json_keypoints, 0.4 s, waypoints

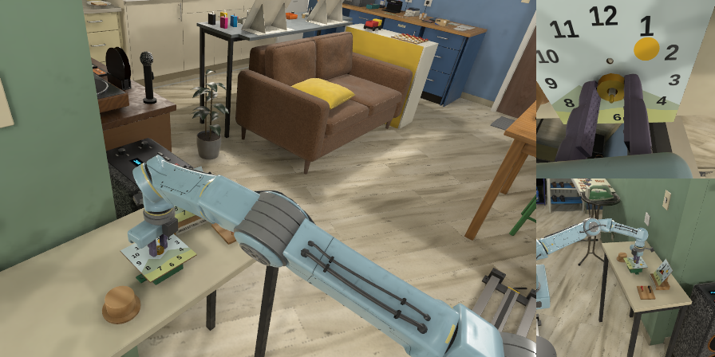R 754 121 70, 0 0 -100, 18 -98 0, 22. Base. Camera 156 480 729, 53 -65 -55, -73 -68 10
{"arm": {"points": [753.8, 121.2, 189.7, 750.1, 142.1, 69.7, 757.6, 100.5, 69.7]}, "base": [0.0, 0.0, 0.000]}

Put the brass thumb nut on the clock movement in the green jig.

{"arm": {"points": [748.0, 121.3, 189.7, 752.0, 129.6, 69.6, 743.5, 111.5, 69.8]}, "base": [0.0, 0.2, 0.000]}
